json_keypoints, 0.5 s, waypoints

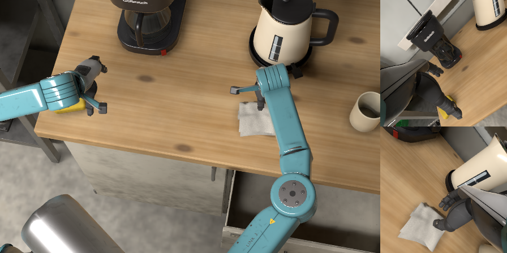R 666 -301 964, -25 -2 -97, 97 3 -25, 35, tips 15 22 125, 24 72 126, 7 72 126. L 558 103 1092, 0 0 -100, -100 0 0, 96, tips 15 12 123, 21 -106 124, 4 -106 125. Camera -5 -269 2344, 37 9 -92, 19 -98 -2
{"right": {"points": [695.5, -298.5, 1080.7, 639.3, -301.6, 971.2, 692.8, -299.7, 957.6], "thumb": [15.1, 21.8, 124.6], "index": [23.9, 71.6, 125.8], "middle": [6.6, 72.3, 125.5]}, "left": {"points": [558.1, 102.9, 1211.7, 500.0, 102.8, 1091.8, 616.0, 102.8, 1091.7], "thumb": [15.2, 12.0, 123.1], "index": [21.2, -105.7, 124.2], "middle": [4.1, -106.2, 125.3]}}

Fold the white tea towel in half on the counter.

{"right": {"points": [661.5, -299.6, 1118.7, 633.8, -299.7, 998.6, 689.7, -300.1, 998.7], "thumb": [15.2, 21.2, 124.6], "index": [23.8, 71.9, 125.9], "middle": [6.6, 72.5, 125.5]}, "left": {"points": [558.0, 102.7, 1211.8, 500.0, 102.7, 1091.8, 616.0, 102.7, 1091.7]}}
